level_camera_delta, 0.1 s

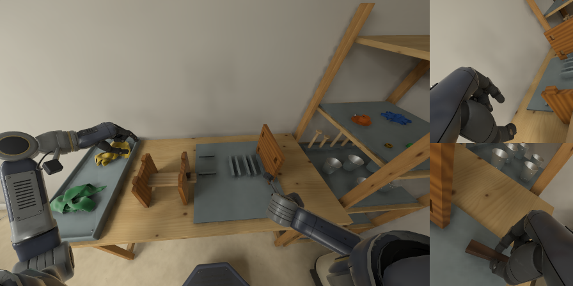R 279 600 257, -4 97 25, 96 -3 29, 3, tips 15 33 124, 16 57 126, 6 44 70, -10 40 62, -21 39 56. L -302 359 362, 36 86 35, -62 51 -60, 22, tips 15 -21 125, 15 -72 125, 6 -43 74, -10 -40 66, -21 -40 59. Base. Camera 1495, 0 69 72, 100 0 0

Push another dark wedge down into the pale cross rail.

R499484500500500500497t501506498i501494498m500500497r500501497l501501498 L500500500t500500499i500501500m500500500r500500500l500500499 B500500500
